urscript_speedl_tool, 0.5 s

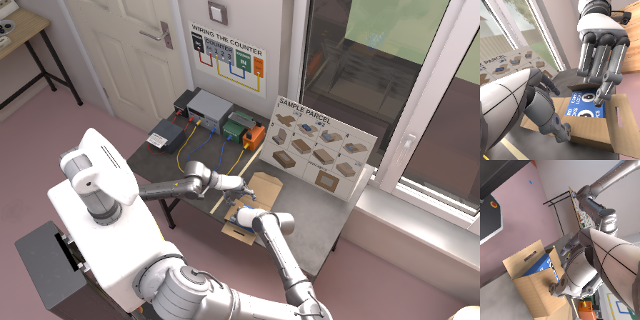R -40 1387 697, -6 85 52, -98 -15 13, 46, tips 12 8 133, 16 94 135, 7 47 80, -11 43 71. L -46 1397 777, 37 91 -18, -93 35 -10, 47, tips 12 -8 130, 16 -94 134, 6 -47 80, -11 -44 71. Base. Camera 1463, -3 82 57, 100 4 0

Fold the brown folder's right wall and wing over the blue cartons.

speedl(in_tool([0.010, 0.008, 0.029, 0.02, -0.01, 0.01]), a=5) # right
rq_move(140) # right
set_thumb([0.000, -0.002, 0.002]) # right
set_index([0.000, 0.000, 0.000]) # right
set_middle([0.000, 0.000, 0.000]) # right
set_ring([0.000, 0.000, 0.000]) # right
speedl(in_tool([0.000, 0.000, 0.000, 0.00, 0.00, 0.00]), a=5) # left
rq_move(117) # left
set_thumb([0.000, 0.000, 0.000]) # left
set_index([0.000, 0.000, 0.000]) # left
set_middle([0.000, 0.000, 0.000]) # left
set_ring([0.000, 0.000, 0.000]) # left
set_base([0.000, 0.000, 0.000])
